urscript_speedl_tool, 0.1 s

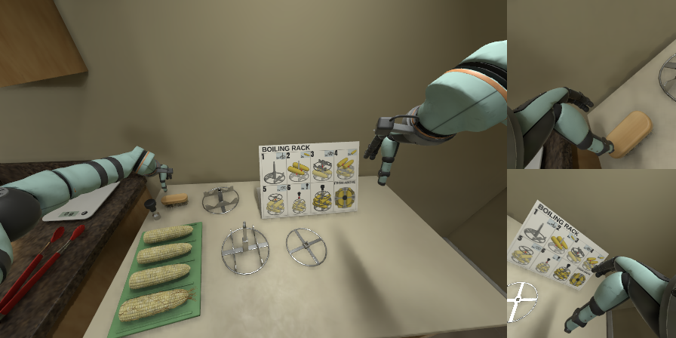R 270 217 303, -1 100 0, 26 0 96, 81, tips 13 -10 103, 18 89 104, 3 89 105. L -360 473 537, 0 100 -1, 19 -1 -98, 66, tips 13 0 104, 18 -78 105, 3 -78 105. Base. Camera 1448, 0 60 80, 100 -1 0

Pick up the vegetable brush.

speedl(in_tool([0.000, 0.000, 0.000, 0.00, 0.00, 0.00]), a=5) # right
rq_move(0) # right
set_thumb([0.000, 0.000, 0.000]) # right
set_index([0.000, 0.000, 0.000]) # right
set_middle([0.000, 0.000, 0.000]) # right
speedl(in_tool([-0.003, 0.004, 0.076, 0.00, 0.00, 0.00]), a=5) # left
rq_move(46) # left
set_thumb([0.000, 0.000, 0.000]) # left
set_index([0.000, 0.000, 0.000]) # left
set_middle([0.000, 0.000, 0.000]) # left
set_base([0.000, 0.000, 0.00])
